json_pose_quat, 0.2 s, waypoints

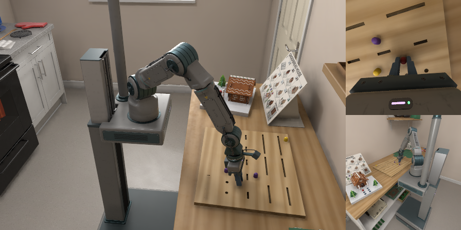R 514 -300 34, 23 -6 -97, -24 -97 0, 18. Base. Camera 359 -1272 984, -10 83 -55, 99 11 -1
{"arm": {"position": [0.514, -0.300, 0.034], "rotation": [0.016, 0.986, -0.118, 0.119], "gripper": 0.018}, "base": [0.000, 0.000, 0.000]}

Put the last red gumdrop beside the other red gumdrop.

{"arm": {"position": [0.514, -0.299, 0.048], "rotation": [0.014, 0.986, -0.115, 0.119], "gripper": 0.015}}
